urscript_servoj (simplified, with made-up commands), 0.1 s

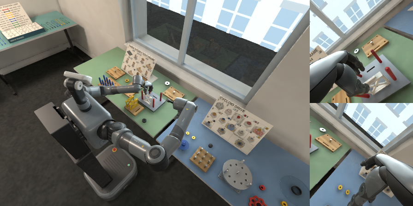R joints 69 108 -66 105 -83 54 -162, 539 -360 305, 0 0 -100, 100 0 0, 96, tips 17 -13 122, 29 106 123, 6 107 125, -18 107 121. L joints 41 24 -42 108 17 -97 57, 588 36 176, -2 0 -100, -100 -2 2, 36, tips 16 -20 124, 26 -73 125, 6 -73 125, -13 -40 67. Torso joints 591. Base. Camera -95 -645 1207, 48 41 -78, 68 -73 3
right: servoj([1.2124, 1.8926, -1.1458, 1.8412, -1.4472, 0.9364, -2.8194])
right: rq_move(0)
right: set_thumb([0.017, -0.013, 0.122])
right: set_index([0.029, 0.106, 0.123])
right: set_middle([0.006, 0.107, 0.125])
right: set_ring([-0.018, 0.107, 0.121])
left: servoj([0.7183, 0.4138, -0.7323, 1.8799, 0.2992, -1.6946, 0.9961])
left: rq_move(159)
left: set_thumb([0.016, -0.020, 0.124])
left: set_index([0.026, -0.073, 0.125])
left: set_middle([0.006, -0.073, 0.125])
left: set_ring([-0.013, -0.040, 0.067])
set_torso([0.591])
set_base([0.000, 0.000, 0.0000])

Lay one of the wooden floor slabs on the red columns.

right: servoj([1.2105, 1.8963, -1.1475, 1.8406, -1.4424, 0.9322, -2.8245])
left: servoj([0.7204, 0.4118, -0.7347, 1.8789, 0.2976, -1.6964, 0.9978])
left: rq_move(157)
set_base([0.002, 0.000, -0.0392])
